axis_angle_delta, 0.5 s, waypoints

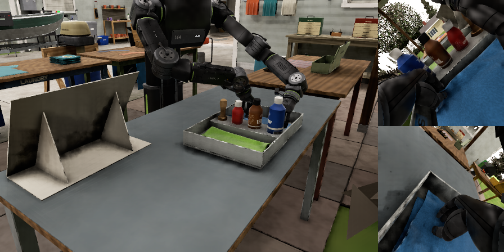R 455 60 830, 1 -9 -100, -9 99 -9, 18, tips 13 24 104, 18 55 105, 3 55 105, -11 51 102, -23 52 92. L 618 64 834, 4 -21 -98, -22 95 -21, 0, tips 16 -41 101, 18 -53 107, 3 -47 105, -11 -42 102, -23 -44 92. Base. Camera 1243 -851 1260, -74 56 -37, 61 79 0

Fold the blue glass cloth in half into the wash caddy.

right position: 0.0 0.0 0.9; rotation: 0.09 -0.74 -0.67 0.9; gripper: 1.9; thumb: 0.0 0.0 0.0; index: 0.0 0.0 0.0; middle: 0.0 0.0 0.0; little: 0.0 0.0 0.0
left position: 0.0 0.0 0.0; thumb: 0.3 -3.0 -2.2; index: -0.3 2.8 -1.3; middle: 0.1 1.1 -0.6; ring: 0.0 -0.1 -0.1
base: 0.0 0.0 0.0
